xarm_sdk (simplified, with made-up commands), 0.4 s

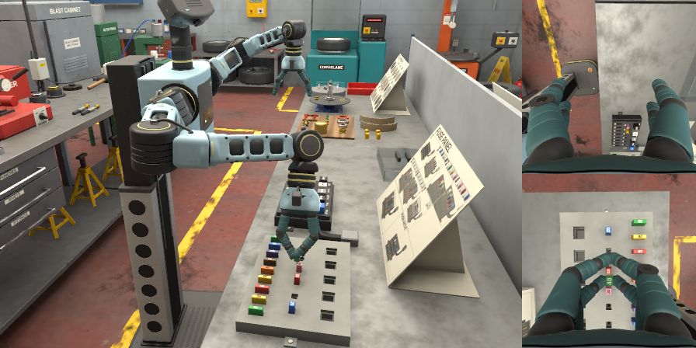R 405 -517 976, -4 -42 -90, -99 10 0, 0, tips 19 -3 130, 19 6 132, -19 11 131, -19 -10 131. L 381 308 1129, 0 0 -100, 99 -11 0, 112, tips 19 66 131, 19 -66 131, -19 -66 131, -19 66 131. Base. Camera 396 -1248 1473, -8 91 -40, 100 8 -1
right.set_servo_cartesian([404.9, -516.9, 975.6, -179.9, -25.3, -96.1])
right.set_gripper_position(0)
right.move_thumb(18.6, -2.6, 129.7)
right.move_index(18.6, 6.2, 131.9)
right.move_middle(-18.6, 11.2, 130.6)
right.move_ring(-18.6, -10.0, 130.5)
left.set_servo_cartesian([380.9, 308.1, 1129.1, -179.7, -0.2, 83.7])
left.set_gripper_position(850)
left.move_thumb(18.5, 66.1, 131.0)
left.move_index(18.6, -66.1, 131.0)
left.move_middle(-18.6, -66.1, 131.0)
left.move_ring(-18.6, 66.1, 131.0)
base.move(0.0, 0.0, 0.0)

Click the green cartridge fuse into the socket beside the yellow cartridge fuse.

right.set_servo_cartesian([414.7, -402.3, 978.9, -180.3, -25.2, -96.0])
right.move_thumb(18.6, 23.6, 110.9)
right.move_index(18.6, -35.5, 96.0)
right.move_middle(-18.6, -28.1, 100.5)
right.move_ring(-18.6, 28.3, 100.5)
left.set_servo_cartesian([381.2, 308.5, 1128.8, -179.7, -0.1, 83.7])
base.move(0.0, 0.1, 0.0)
